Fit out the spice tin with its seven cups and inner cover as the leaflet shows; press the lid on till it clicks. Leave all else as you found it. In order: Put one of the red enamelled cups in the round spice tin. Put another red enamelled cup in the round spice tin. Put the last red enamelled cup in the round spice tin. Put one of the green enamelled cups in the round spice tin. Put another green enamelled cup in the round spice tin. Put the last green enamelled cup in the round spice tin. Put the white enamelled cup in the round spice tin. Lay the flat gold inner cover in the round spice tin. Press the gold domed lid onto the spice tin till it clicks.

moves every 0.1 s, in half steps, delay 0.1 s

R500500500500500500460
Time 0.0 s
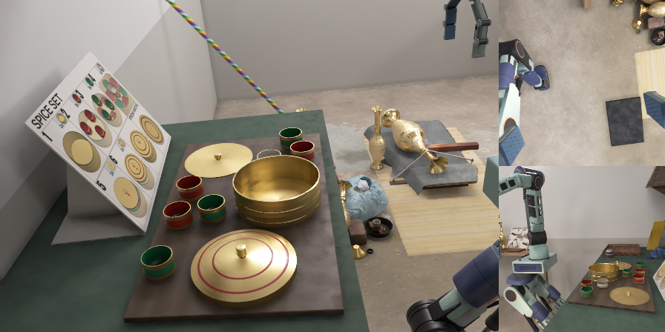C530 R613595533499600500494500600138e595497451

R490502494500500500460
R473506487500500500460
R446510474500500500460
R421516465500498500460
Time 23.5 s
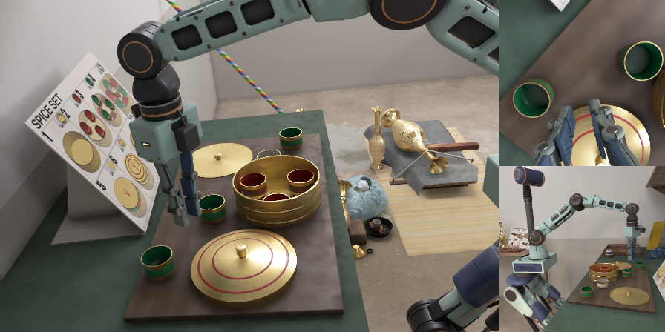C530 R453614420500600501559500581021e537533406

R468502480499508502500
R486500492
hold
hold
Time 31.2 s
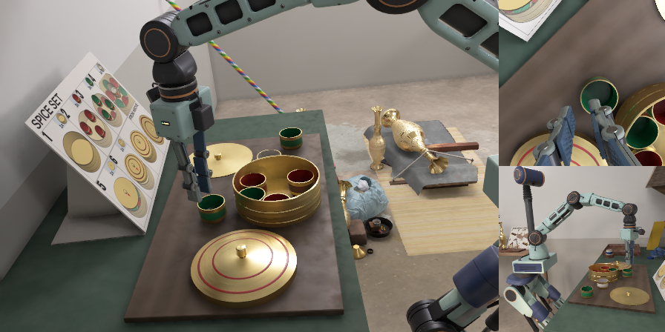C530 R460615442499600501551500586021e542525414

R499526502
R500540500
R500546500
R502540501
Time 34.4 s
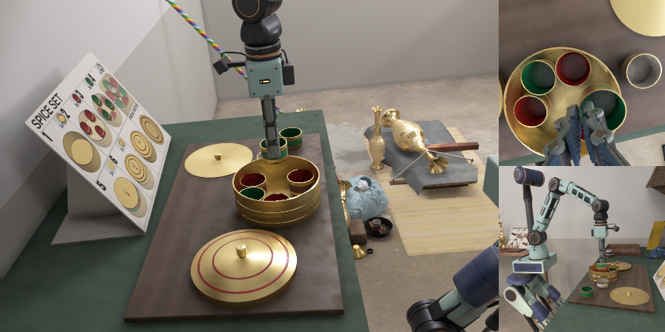C530 R496610462498600500505500600004e567503422

R501538507500500500500
R502540505
R499538502
R500538500e482512495
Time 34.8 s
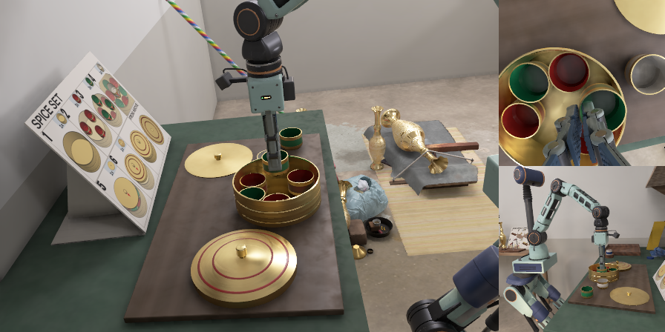C530 R496619463499600500505500600004e563506424

R500534500
R500530500
R502524501
hold
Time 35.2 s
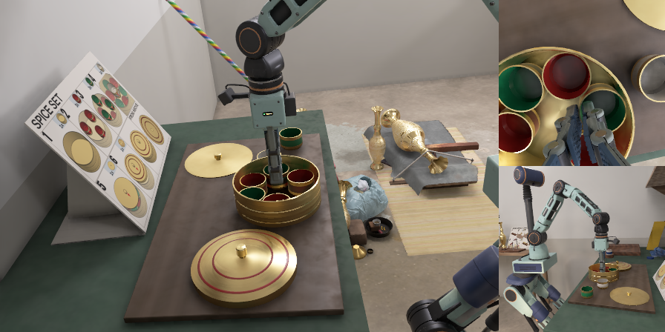C530 R496625463499600500505500600004e560508423

hold
R500504500500500500515
hold
hold
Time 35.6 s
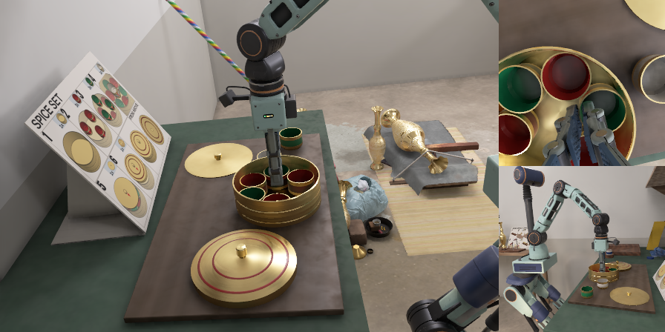C530 R496626463498600500505500600013e559508423

hold
R500496500
R500480500
R501460503
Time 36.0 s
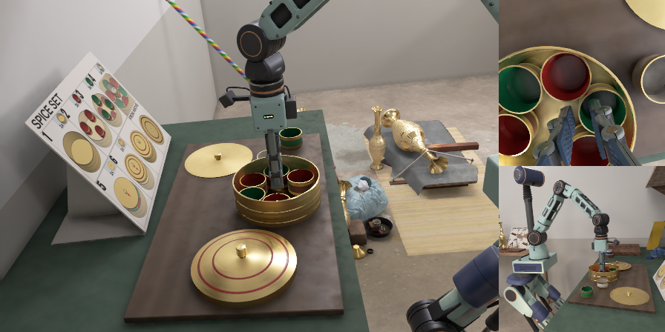C530 R496625463498600500505500600021e559508423

R502434513500496500500
R505422528500492500500
R511444561500486500500
R514480593498480499500
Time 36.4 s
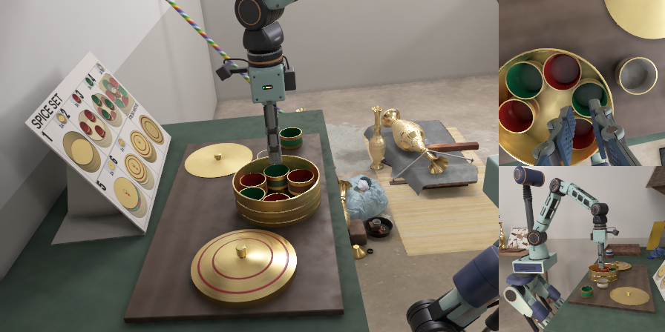C530 R498610470498600500499500600021e566504426

R515504612499476497500
R515512612500474500500
R515514607502472501500
R515512607502472501500
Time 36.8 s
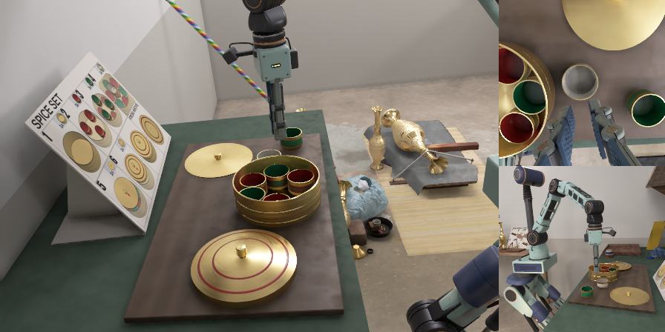C530 R501612491499600499483501599021e562507435

R514512609502472501500e479532557
R515512605502474501500
R510510579502478501500
R508506555502484501500
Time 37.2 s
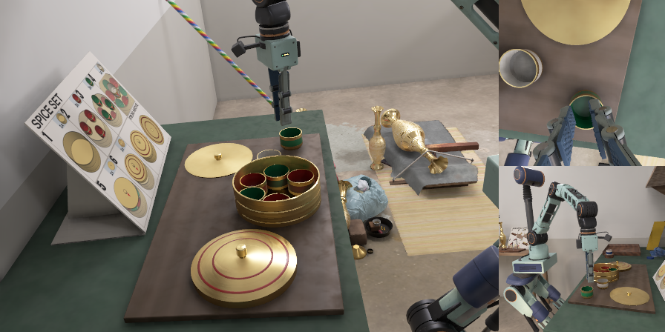C530 R504614513499600499463501593021e558514448

R505502528
R502500508500498500500
R498498499
hold
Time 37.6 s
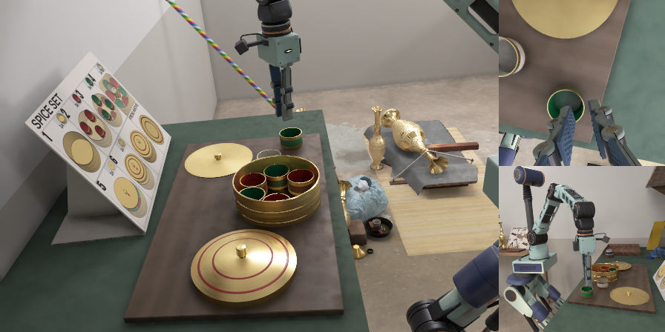C530 R504615518499600499458501591021e557517453

R500504500
R500514500
R500526500
R498540499
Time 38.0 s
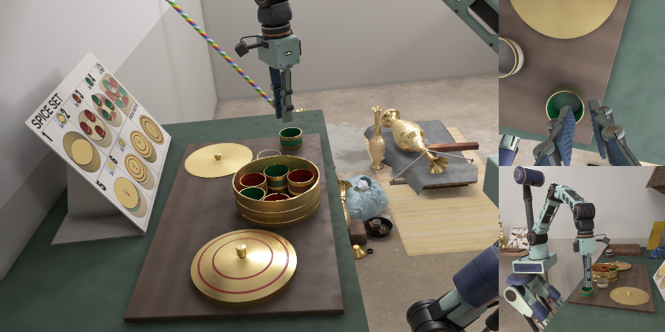C530 R504618518499600499458500591021e556518453

R498548499
R500540500
R500526500502500501479
R500512500
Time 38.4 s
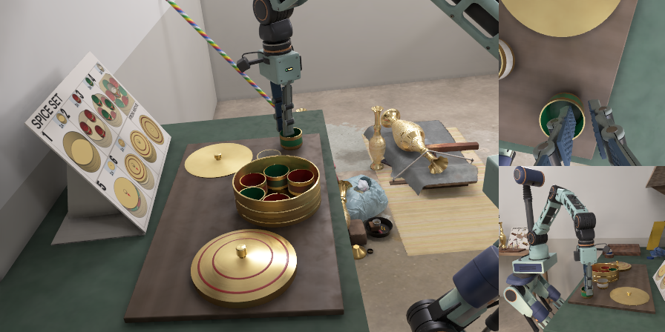C530 R504625518499600499458500591021e555520455

R500506500
hold
hold
R502484501
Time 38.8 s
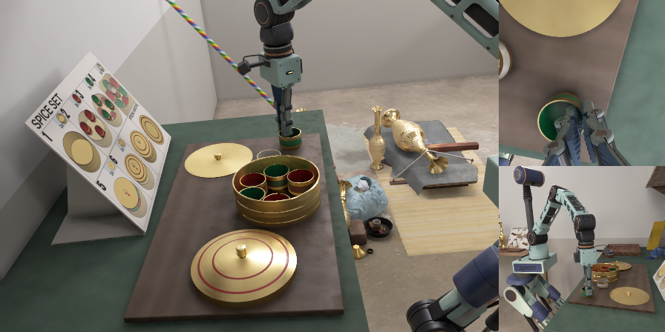C530 R504626518498600499458500591005e554520455

R502464501
R500434500
R498414495
R499418469498498499500
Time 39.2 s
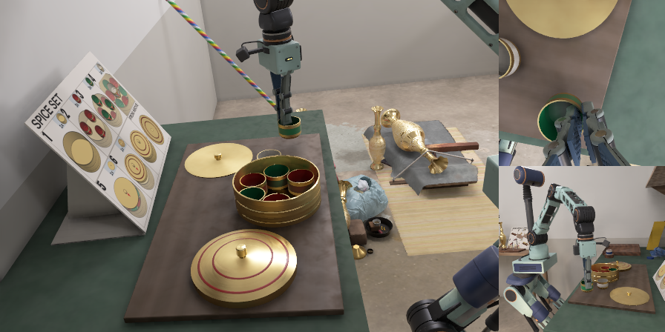C530 R504616518498600500458499591004e557517453

R498436442499496497500
R498466418501490498500
R497490407500484500500
R495502403498480499500e522472448
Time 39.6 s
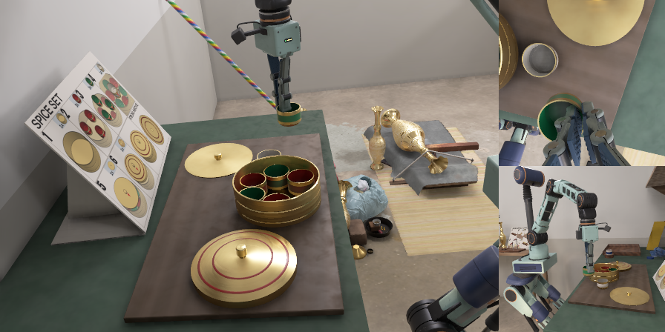C530 R504605504498600500453499588004e563510445

R493506398498478499500
R494506396498476499500
R498504398498476499500
R498504398498476499500
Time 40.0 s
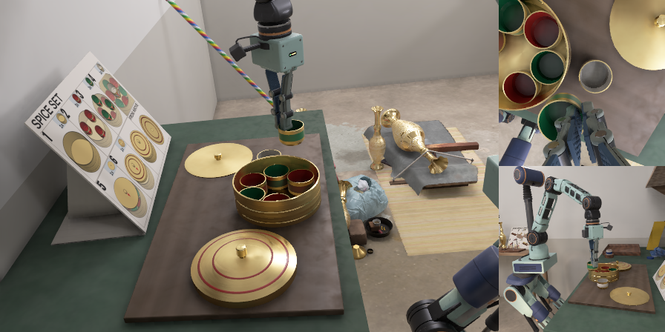C530 R503606482499600500439499579004e568503435

R497506400500476500500
R497506400500476500500
R498504405498478499500
R499504428498482499500
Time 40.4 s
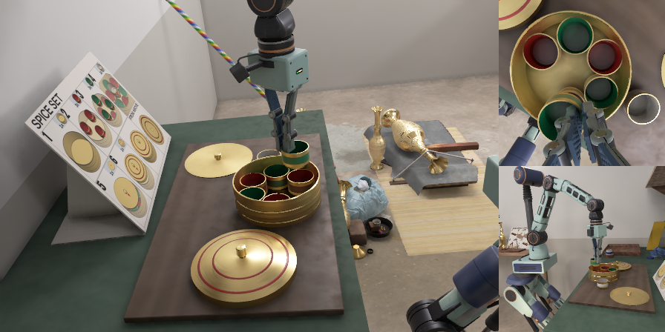C530 R502608460499600500426499567004e574499427

R498502451498486499500
R498500476498492499500
R499500493
hold
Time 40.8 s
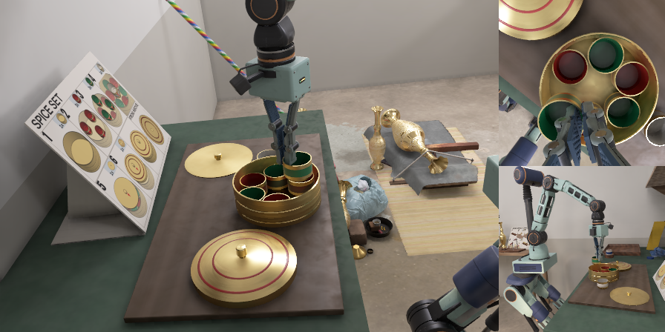C530 R502608451499600499420500560004e576498425

hold
R503510499
R503522499
R505532496
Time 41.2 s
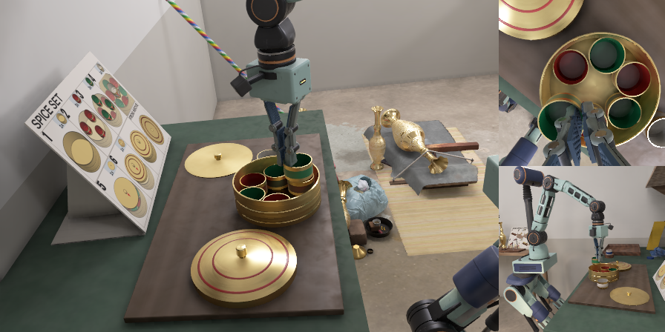C530 R502610451499600499420500560004e576499425

R505538496
R505542498
R503542499
R501540498
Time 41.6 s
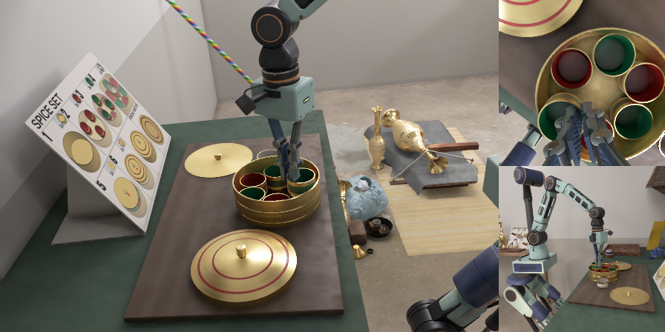C530 R503619451499600499420500560004e572500425

R501536498
R503528499
R503522499
hold
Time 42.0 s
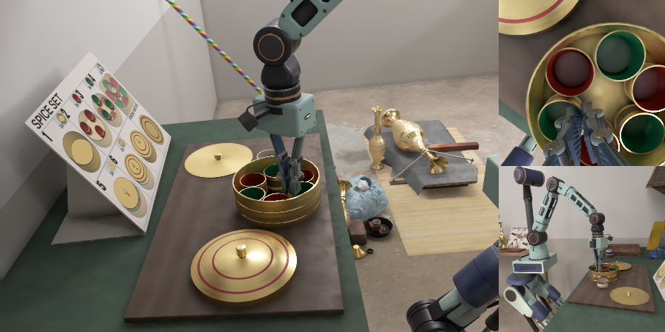C530 R503625451499600499420500560004e569502425

R501504498
hold
hold
R500500500500500500500
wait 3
R500500500500500500515
hold
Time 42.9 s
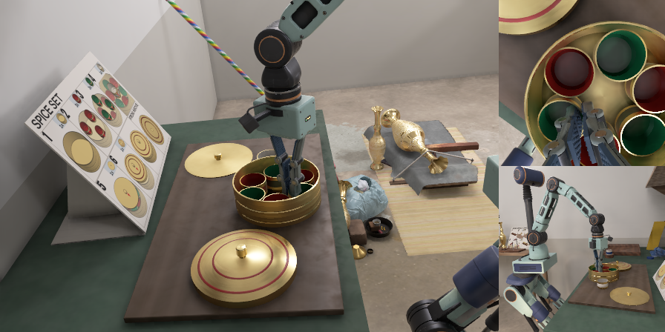C530 R503626451499600499420500560004e569502426

hold
hold
R500494500
R501482498
